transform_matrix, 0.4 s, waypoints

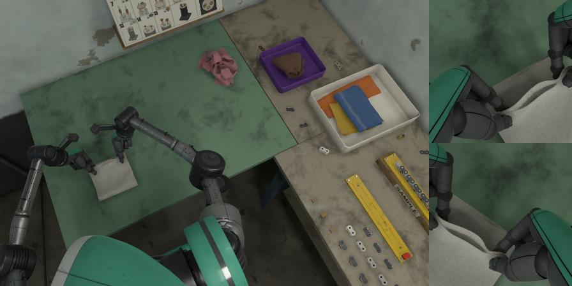R 531 -54 864, -60 30 -74, 80 16 -58, 0, tips 15 40 125, 17 54 126, 7 44 66, -10 42 58, -22 41 53. L 532 52 866, -60 -30 -74, -79 15 59, 0, tips 15 -39 125, 18 -53 126, 7 -45 63, -10 -43 56, -21 -42 51. Base. Camera -18 -180 2042, 35 -17 -92, -44 -90 0
right matrix: 0.055 0.796 -0.602 0.531 0.942 0.159 0.296 -0.054 0.332 -0.584 -0.741 0.864; gripper: 0.000; thumb: 0.015 0.040 0.125; index: 0.017 0.054 0.126; middle: 0.007 0.044 0.066; ring: -0.010 0.042 0.058; little: -0.022 0.041 0.053
left matrix: 0.062 -0.794 -0.605 0.532 -0.942 0.153 -0.298 0.052 0.330 0.588 -0.738 0.866; gripper: 0.000; thumb: 0.015 -0.039 0.125; index: 0.018 -0.053 0.126; middle: 0.007 -0.045 0.063; ring: -0.010 -0.043 0.056; little: -0.021 -0.042 0.051
base: 0.000 0.000 0.000

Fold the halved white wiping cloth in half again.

right matrix: 0.059 0.796 -0.603 0.540 0.941 0.157 0.299 -0.054 0.332 -0.585 -0.740 0.853; thumb: 0.016 0.049 0.123; index: 0.018 0.044 0.123; middle: 0.007 0.044 0.067; ring: -0.010 0.042 0.059; little: -0.021 0.041 0.053
left matrix: 0.064 -0.792 -0.607 0.541 -0.943 0.152 -0.297 0.052 0.327 0.592 -0.737 0.855; gripper: 0.001; thumb: 0.016 -0.054 0.120; index: 0.019 -0.037 0.120; little: -0.021 -0.041 0.052
